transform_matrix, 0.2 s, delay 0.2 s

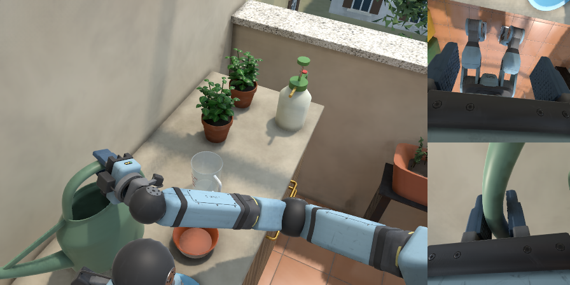R 822 -231 341, 94 -33 -1, 12 36 -93, 22. L 512 33 365, 0 0 -100, 0 -100 0, 94. Camera 345 221 986, 30 -67 -68, -90 -44 5
right matrix: -0.310 0.121 0.943 0.822 -0.873 0.357 -0.333 -0.231 -0.377 -0.926 -0.005 0.341; gripper: 0.022
left matrix: 1.000 0.000 -0.002 0.512 0.000 -1.000 0.000 0.033 -0.002 0.000 -1.000 0.365; gripper: 0.094

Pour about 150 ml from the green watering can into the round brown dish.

right matrix: -0.330 0.139 0.934 0.771 -0.860 0.363 -0.358 -0.291 -0.389 -0.921 0.000 0.391; gripper: 0.000
left matrix: 1.000 0.000 0.000 0.510 0.000 -1.000 0.000 0.033 0.000 0.000 -1.000 0.366
